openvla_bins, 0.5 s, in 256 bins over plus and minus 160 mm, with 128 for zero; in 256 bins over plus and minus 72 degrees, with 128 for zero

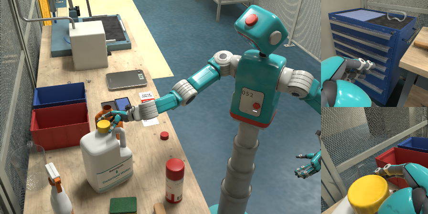R -194 67 1125, -69 69 -24, -66 -45 60, 57, tips 10 -3 82, 15 64 83, 4 64 83, -6 27 41, -14 26 37. L 471 197 1109, -77 28 58, 36 -56 75, 63, tips 10 8 81, 14 -70 82, 3 -70 83, -8 -70 80, -19 -69 68. Camera 988, 0 -80 -60

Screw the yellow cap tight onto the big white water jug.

127 127 130 129 93 100 220 128 129 128 128 128 128 128 128 128 128 127 129 128 128 128 128 128 128 128 128 128 255 128 128 128 128 128 128 128 128 128 128 128 128 128 128 128
